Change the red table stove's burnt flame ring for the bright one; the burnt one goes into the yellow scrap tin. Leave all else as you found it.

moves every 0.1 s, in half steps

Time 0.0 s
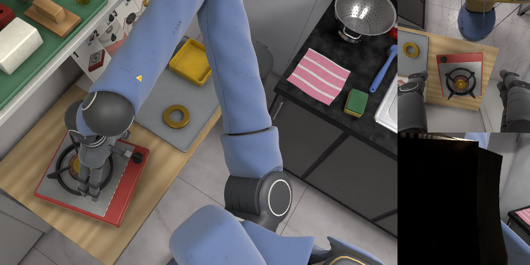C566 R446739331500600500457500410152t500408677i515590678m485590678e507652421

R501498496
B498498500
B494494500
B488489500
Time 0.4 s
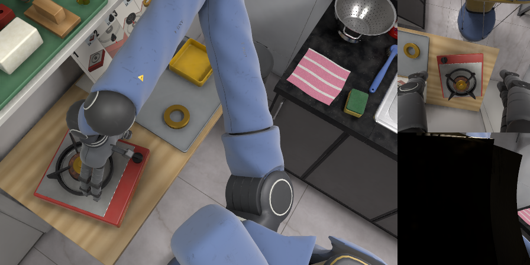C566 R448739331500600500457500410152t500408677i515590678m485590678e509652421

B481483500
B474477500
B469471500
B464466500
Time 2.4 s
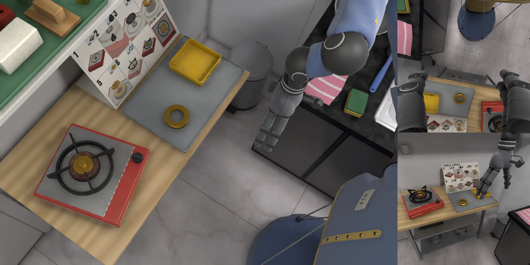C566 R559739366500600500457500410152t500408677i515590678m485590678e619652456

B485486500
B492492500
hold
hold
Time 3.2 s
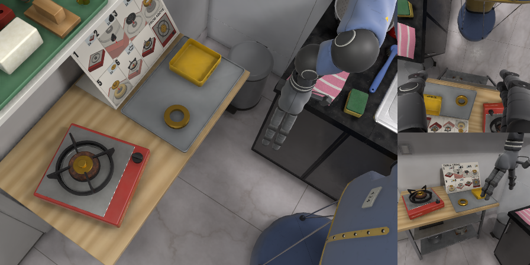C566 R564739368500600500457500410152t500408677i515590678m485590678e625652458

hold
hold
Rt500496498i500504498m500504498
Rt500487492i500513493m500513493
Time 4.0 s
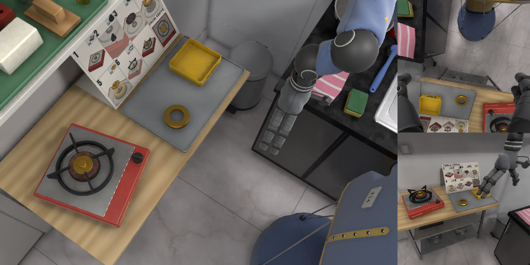C566 R564739368500600500457500410152t500382658i515616662m485616662e625652458

hold
hold
R491502494e500498500
R478506491e495488491
R457512485e486472475
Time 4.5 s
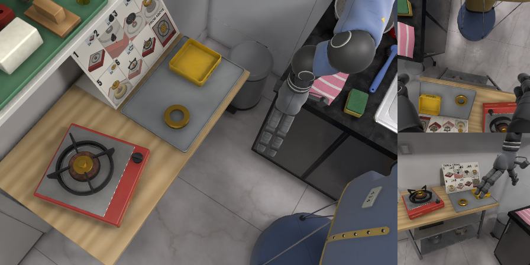C566 R562740367500600500457500409152t500381656i515618660m485618660e624650457

R437518479500498500500e479456461
R416522473e471440443
R404526470e460436432
R398526470501498503500e442460440
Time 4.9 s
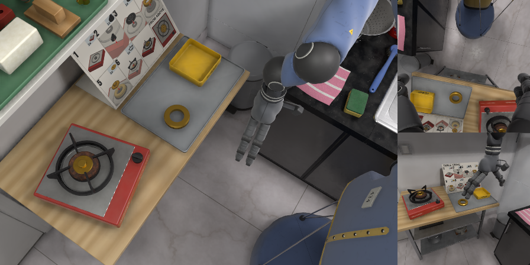C566 R546745362502600500458501409152t500381656i515618660m485618660e615638444

R397526472500498504500
R399530472499498504500e418512467
R402530476499498504500
R402528476
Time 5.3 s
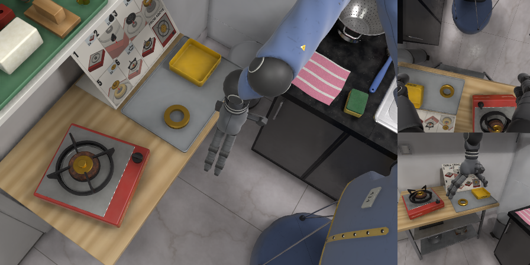C566 R525751358502600500460500409152t500381656i515618660m485618660e598638434

R401526473500496504500e423520461
R402528471
R400530471501498503500
R400532471501498503500e423524450
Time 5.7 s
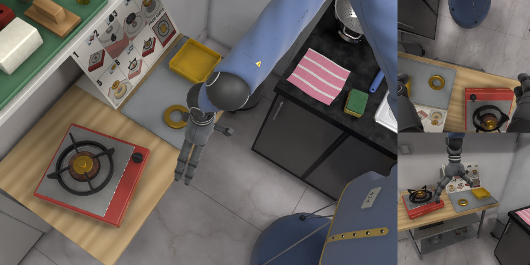C566 R504758352501600500461500408152t500381656i515618660m485618660e581642424

R398532470501496503500
R400532471
R400532471e428534448
R399530472499498504500
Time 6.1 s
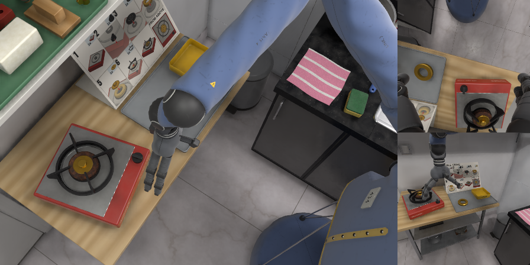C566 R483765347502600500463501407152t500381656i515618660m485618660e566647412

R397526472499496504500
R396526474
R396526475501498503500
R395530482501498503500
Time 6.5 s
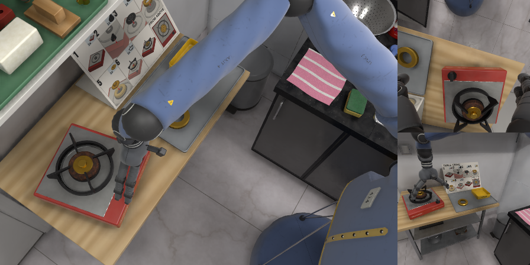C566 R464770343501600499465500406152t500381656i515618660m485618660e552655398

R396530484501496503500
R397530493
R396528501500498504500
R397526509
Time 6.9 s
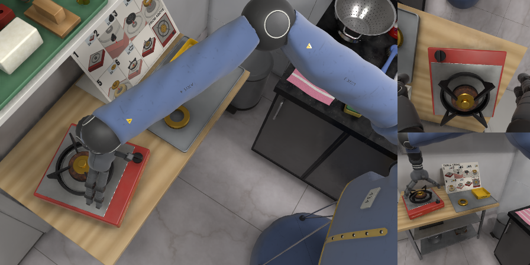C566 R439778341501600500467500406152t500381656i515618660m485618660e539665383

R405526511501498503500
R415522513
R426516513e461556424
R449510510
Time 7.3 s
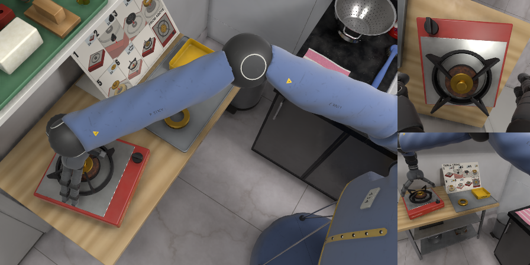C566 R421783344502600499467500405152t500381656i515618660m485618660e530676367

R472502506
R490500504
R497498501
hold
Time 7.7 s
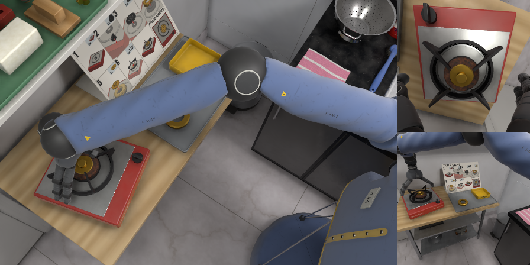C566 R417784345501600500467500405152t500381656i515618660m485618660e528679363

hold
hold
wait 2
R504496500
hold
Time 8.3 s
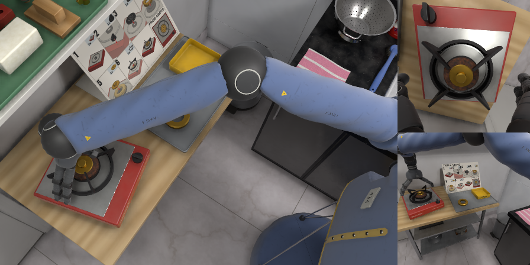C566 R417784345500600500467500405152t500381656i515618660m485618660e528679363

hold
R503496497
hold
R503500499t500504504i500495502m500495502
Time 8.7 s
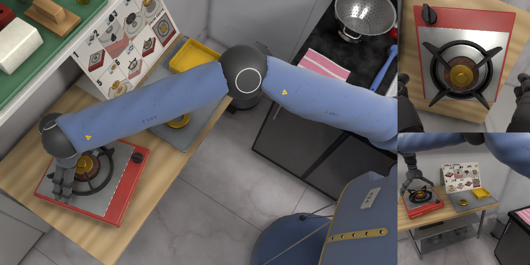C566 R417783345500600500467500405152t500381657i515618660m485618660e528679363

R500516504t500505505i500495503m500495503
R496534509t500505505i500494503m500494503
R496548509t500502501i500498501m500498501
R500550504t500505503i500495503m500495503
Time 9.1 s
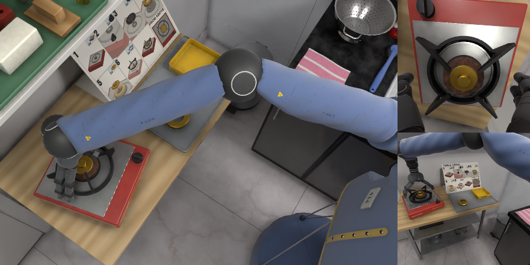C566 R416791347501600500467500405152t500386661i515612664m485612664e527683364

R504546500t500503502i500499501m500499501e488548513
R503536499t500505504i500497502m500497502
R503522499t500499500i500501500m500501500
hold
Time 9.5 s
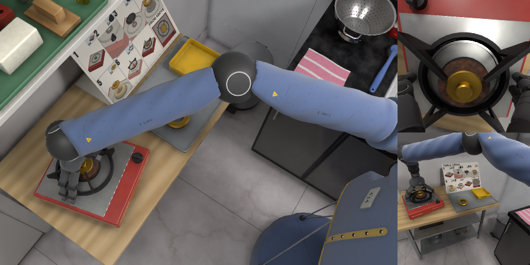C566 R416798347501600500467500405152t500390664i515610665m485610665e525689366

R503496499i500501499m500501499
hold
Rt500504504i500493505m500493505
Rt500512509i500487509m500487509
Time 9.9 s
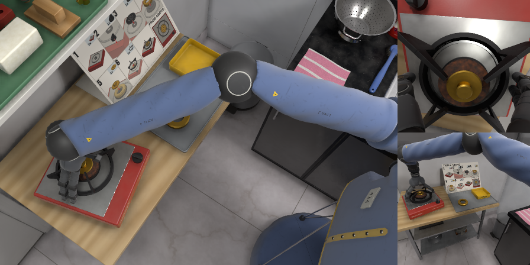C566 R416798347500600500467500405152t500390665i515608667m485608667e526689367

Rt500513510i500488509m500488509
Rt500505503i500498501m500498501
Rt500509504i500495502m500495502
Rt500511505i500492503m500492503
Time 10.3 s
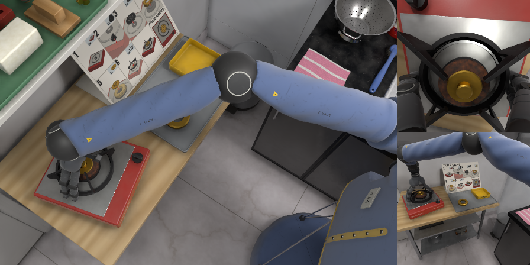C566 R416798347500600500467500405152t500399671i515601671m485601671e526689366

Rt500516507i500488505m500488505
Rt500519508i500486506m500485506
Rt500519508i500486506
Rt500519508i500486506m500485506
hold
Ri500486506
R503490499
R503478499
R506454502
